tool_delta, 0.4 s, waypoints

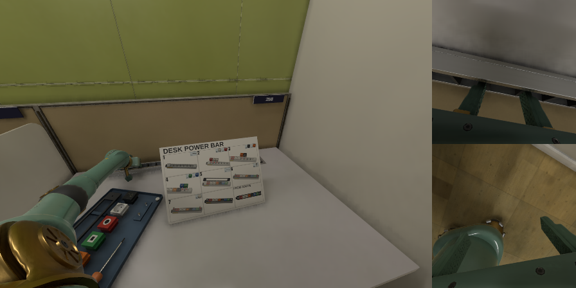R 398 659 -81, 0 100 0, 80 0 -61, 110. L -472 519 675, -16 72 67, -97 0 -22, 51. Base. Head 37 29. Camera 1300, 0 48 88, 100 0 0

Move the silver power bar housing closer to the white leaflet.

R500500500500500500500 L493499494500499499490 B500500500
